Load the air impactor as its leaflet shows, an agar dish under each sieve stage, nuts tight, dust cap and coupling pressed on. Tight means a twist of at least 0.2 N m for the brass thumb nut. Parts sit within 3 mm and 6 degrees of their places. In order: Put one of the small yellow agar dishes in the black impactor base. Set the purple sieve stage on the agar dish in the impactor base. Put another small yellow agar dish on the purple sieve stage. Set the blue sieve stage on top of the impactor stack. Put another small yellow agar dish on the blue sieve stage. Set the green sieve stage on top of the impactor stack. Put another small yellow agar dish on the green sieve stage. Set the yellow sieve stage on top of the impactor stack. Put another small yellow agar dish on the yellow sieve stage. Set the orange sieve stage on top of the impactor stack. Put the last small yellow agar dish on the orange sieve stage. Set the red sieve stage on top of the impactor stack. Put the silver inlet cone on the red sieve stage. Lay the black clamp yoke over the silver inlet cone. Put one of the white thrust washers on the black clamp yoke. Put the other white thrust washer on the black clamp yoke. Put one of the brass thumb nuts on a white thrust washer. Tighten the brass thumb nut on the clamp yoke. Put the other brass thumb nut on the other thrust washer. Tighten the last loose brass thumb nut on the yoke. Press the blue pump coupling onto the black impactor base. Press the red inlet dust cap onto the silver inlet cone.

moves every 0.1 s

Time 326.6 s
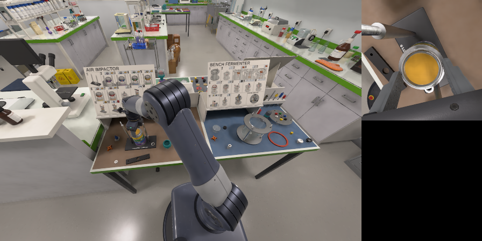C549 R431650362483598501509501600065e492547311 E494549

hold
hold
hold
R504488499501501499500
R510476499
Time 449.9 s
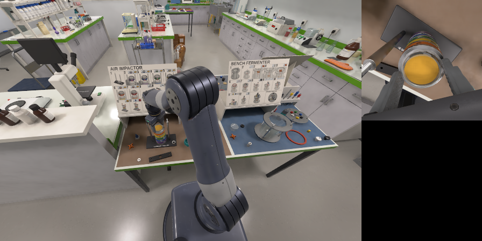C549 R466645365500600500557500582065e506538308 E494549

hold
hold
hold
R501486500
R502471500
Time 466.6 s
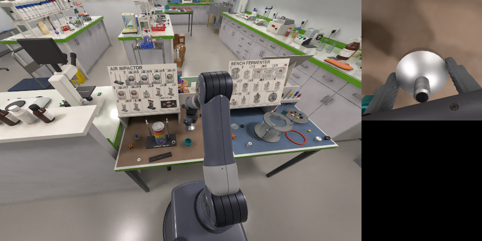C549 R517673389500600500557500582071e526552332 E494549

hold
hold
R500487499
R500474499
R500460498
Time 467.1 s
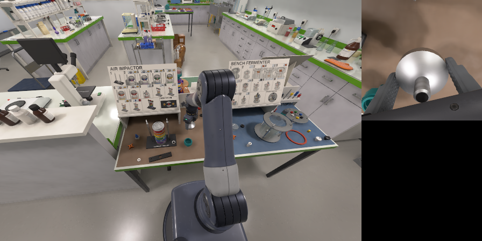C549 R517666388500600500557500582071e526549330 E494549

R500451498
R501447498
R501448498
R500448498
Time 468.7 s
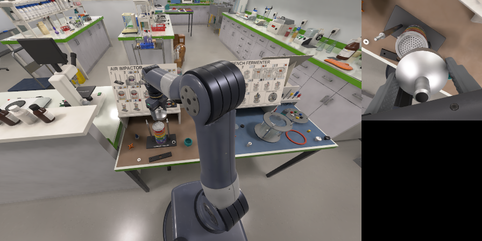C549 R470619367501600500557500582071e514532300 E494549

R478528490
R490533496
R498531498
R501526499
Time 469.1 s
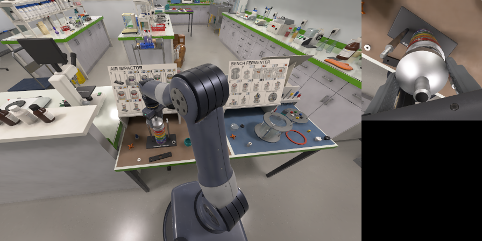C549 R466633365500600499557500582071e509535303 E494549

R501519500
R501510500
hold
hold
hold
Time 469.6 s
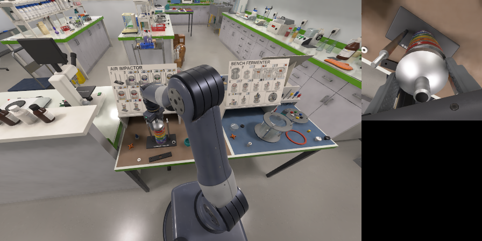C549 R466637365500600500557500582071e508536305 E494549

hold
hold
R502498500
hold
hold
R501499500
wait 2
R502502501
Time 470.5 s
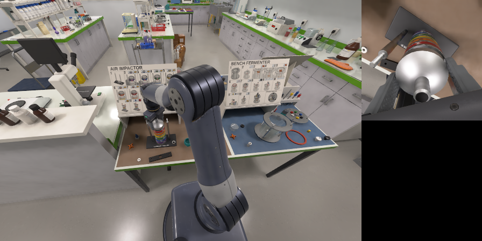C549 R466637365500600500557500582071e508536305 E494549

R502505502
R502506502
R502506501
hold
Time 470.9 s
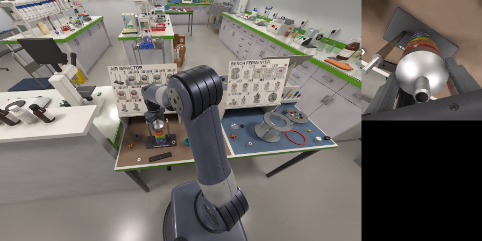C549 R466639366500600500557500582071e508537307 E494549

R501501499
hold
hold
R501501499500500500515
hold
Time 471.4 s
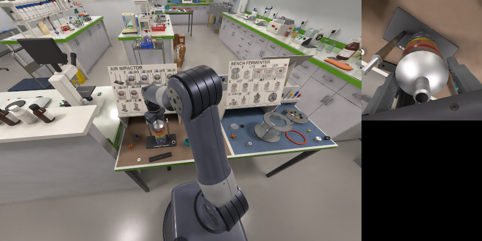C549 R466639366500600500557500582080e508537307 E494549

hold
hold
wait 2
R501488499500497500500
R500475498500493500500
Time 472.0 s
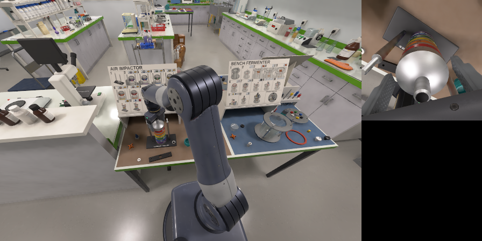C549 R466638366500600499556500583086e508537306 E494549

R501462493501489501500
R503458487500485500500
R506468477500483500500
R507485469500483500460
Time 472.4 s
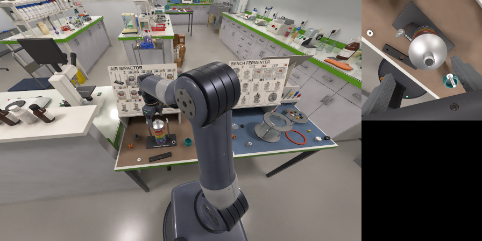C549 R467623361500600500537500593086e513531297 E494549

R508504461500484500460
R508518458500485500460
R508529460500485500465
R507536466499484500500
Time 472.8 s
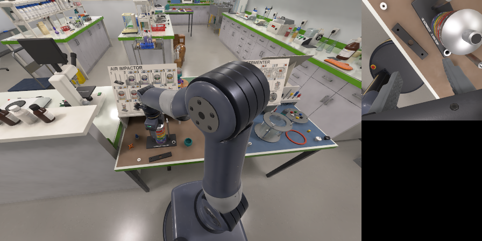C549 R470629344500600501514499599058e517527288 E494549

R505543476499484500500
R503547485500485500500
R501550493500486500500
R500550497500486500500
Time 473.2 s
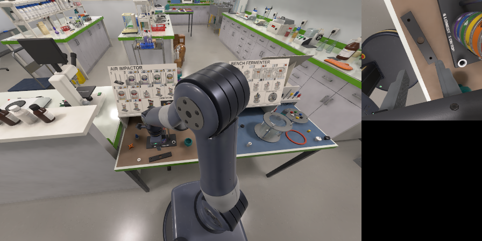C549 R471649336500600500491500600041e511530293 E494549

R501548499500487500500
R501543500500488501500
R502533500500491501500
R502521500500494500500
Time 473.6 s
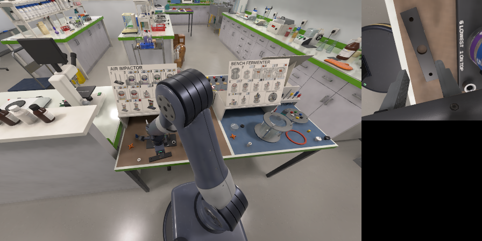C549 R471668336500600500474500597041e501538303 E494549

R501509499
R501503499
hold
R501499500
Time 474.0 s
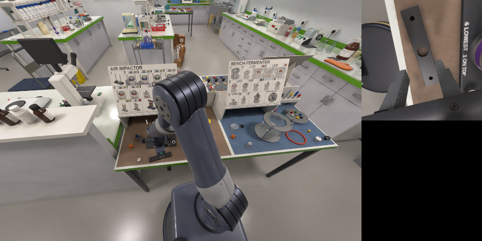C549 R471671336500600500471500596041e500539305 E494549

R501501501
R502510503
R503519504
R503522504
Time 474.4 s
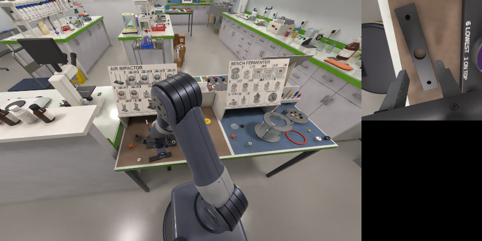C549 R472675337500600500472500596041e498542308 E494549

R502521503
R502518501
R502515500
R501509500
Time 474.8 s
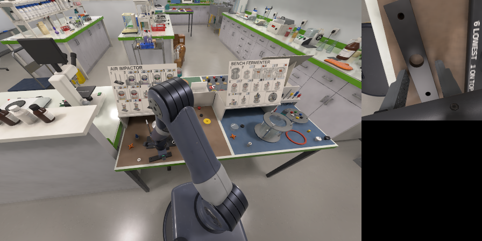C549 R472684338500600500472500596041e494547313 E494549

hold
hold
R501499499500500501478
R501499499
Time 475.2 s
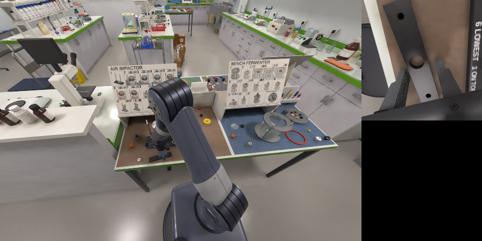C549 R472685338500600500472500596041e494548314 E494549

hold
hold
hold
hold
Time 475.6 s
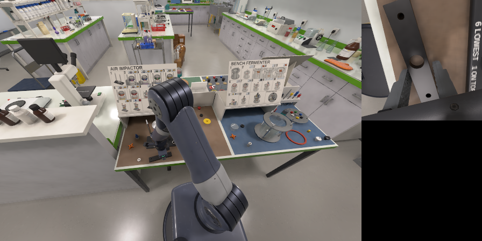C549 R472685338500600500472500596030e494548314 E494549

hold
hold
hold
hold
R500487500
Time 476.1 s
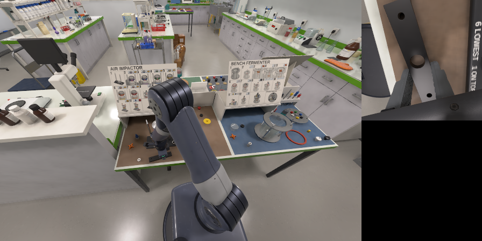C549 R472684338500600499472500596029e494548314 E494549

R500474499
R501472499
R501478499
R501487500
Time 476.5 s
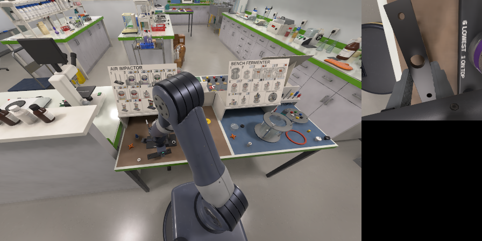C549 R472674338499600500472500596029e499541308 E494549

hold
hold
hold
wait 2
R501487499500501500500
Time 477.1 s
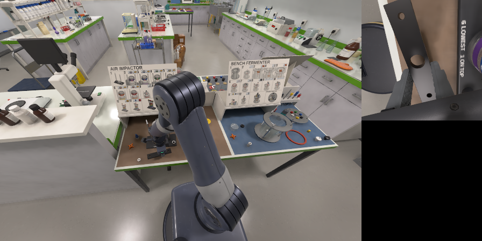C549 R472673338500600499472500596029e499541307 E494549

R501473500500502500500
R502461500501503500500
R502454500500503500500
R502449499500504500500
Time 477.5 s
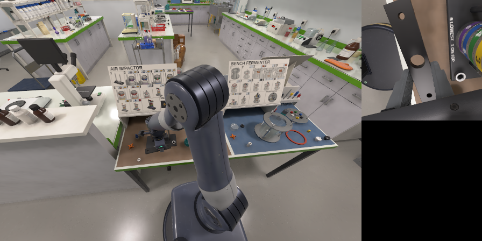C549 R472655338500600500476500597029e507533298 E494549

R502449500500504500500
R501449505500504500500
R501451512499505500500
R500455522499505500500
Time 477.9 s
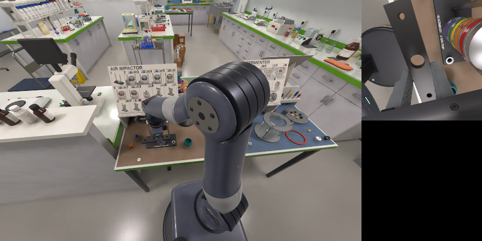C549 R472633342499600500483500599029e517527288 E494549

R499460531500504500500
R499468538500504499500
R499476542500504499500
R499484541500504500500
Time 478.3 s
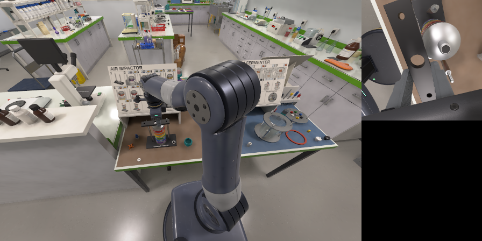C549 R472620359500600499489501599029e516529293 E494549

R499491535
R499503521501501500500
R500512509
R501510501
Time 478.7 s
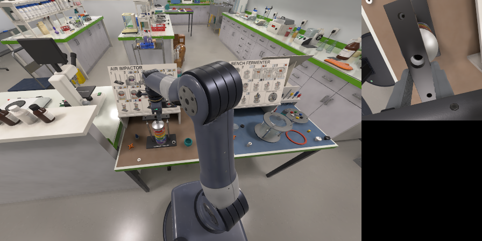C549 R471623366500600500491500600029e514532300 E494549

hold
R501499499
hold
hold
R500503500
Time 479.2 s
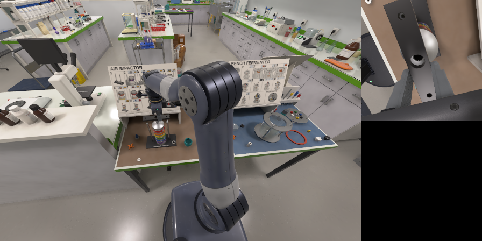C549 R471623366500600500491500600029e513532301 E494549

R500506500500501501500
R500507500
R501506500500500500500
hold
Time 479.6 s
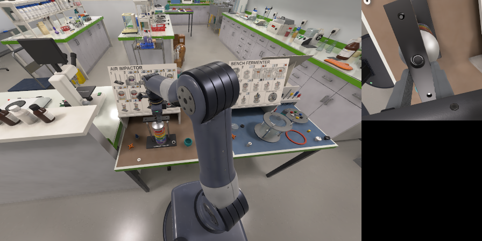C549 R471626367500600500491500600029e513533302 E494549

hold
hold
R500506500
R501513500
R501514500
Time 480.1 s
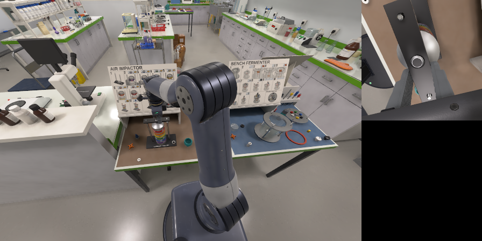C549 R471628367500600500491500600029e512533303 E494549

R501510500
R501505501
hold
R501500500
hold
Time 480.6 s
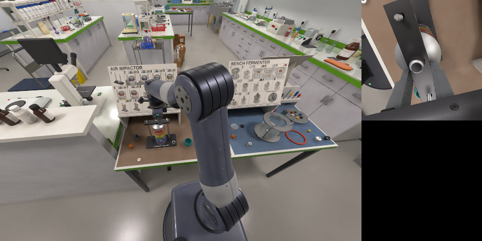C549 R471632367500600500490500600029e512534304 E494549

R501500500500501500514
R501500500500501500513
R501500500
hold
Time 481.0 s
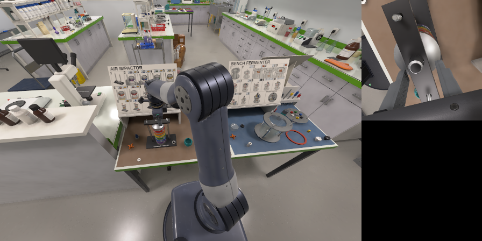C549 R471632367500600500491500600042e512534304 E494549

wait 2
R500486499500504500500
R498474497500508500500
R491469490500513500500
R483474482500517500500
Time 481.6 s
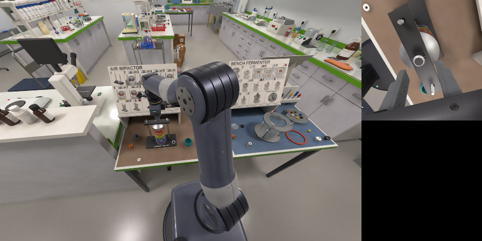C549 R469624365500600500503500600042e513532300 E494549

R474485474500518500500
R468498467500517500492
R465508463500517500500
R466512464500516500500
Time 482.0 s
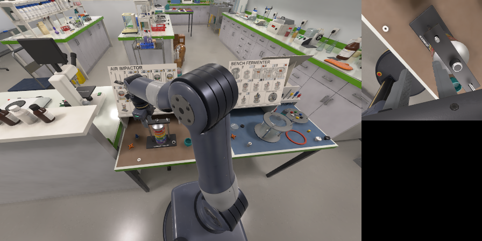C549 R455621352500600500529500596034e509531295 E494549

R465514464500515501500
R465517464499516501500
R469522468499517500500
R473529473500517500500
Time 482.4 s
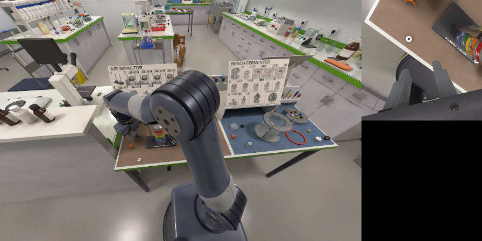C549 R442628339500600500548500588034e501533292 E494549

R480539480500518501500
R487547487500518501500
R494551494500517501500
R499551498500516501500
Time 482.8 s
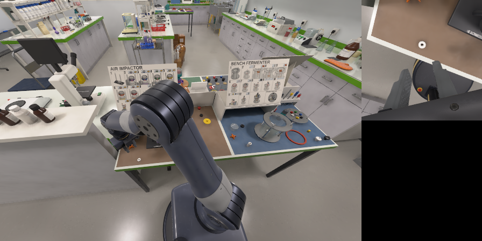C549 R434649331500600500572500569034e491540295 E494549

R502548500500514501500
R502545501500513501500
R501535500500510500500
R501524499500507500500
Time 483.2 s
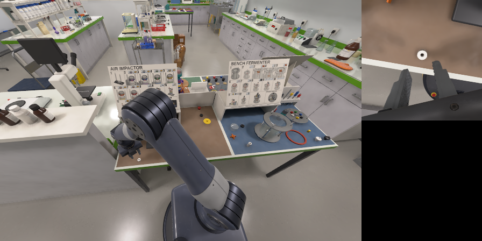C549 R434668331500600500584500554034e483548300 E494549

R501511499
R501503500500501501500
hold
hold
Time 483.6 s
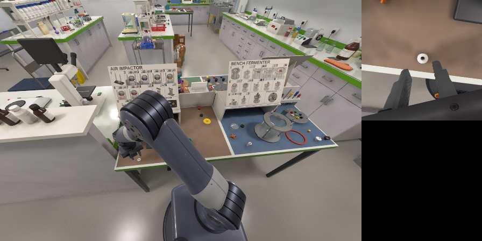C549 R434671331500600500586500552034e481549301 E494549

R502509499
R502519499
R501522500
R501520501
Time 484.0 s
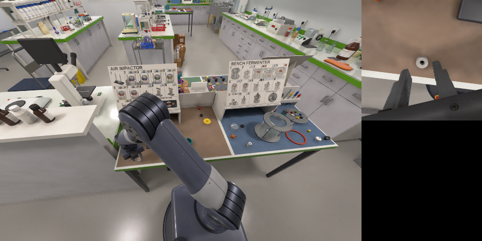C549 R434678331500600500586500552034e478553303 E494549

R501517501
R501514500
R501508499
hold
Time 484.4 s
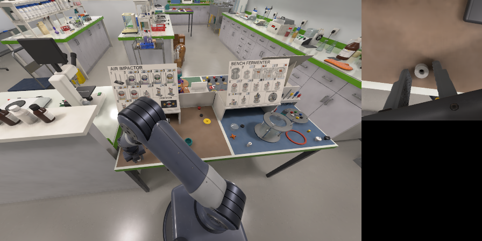C549 R434685331500600500586500552034e476557305 E494549

hold
R501499500500500500480
hold
hold
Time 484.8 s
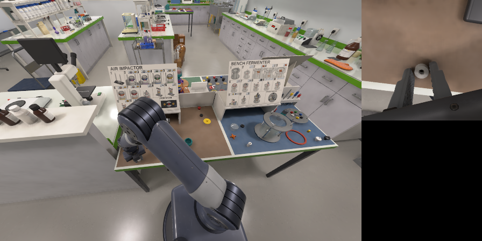C549 R434685331500600500586500552021e476557305 E494549

hold
hold
hold
R500486500
R500474500
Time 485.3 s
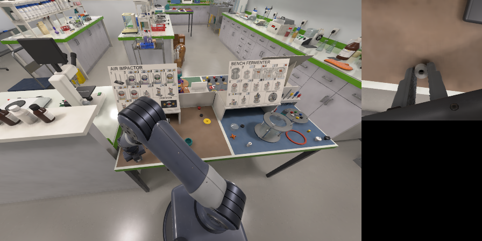C549 R434682331500600500586500552019e477555304 E494549

R501472499
R502478500
R501487500
hold
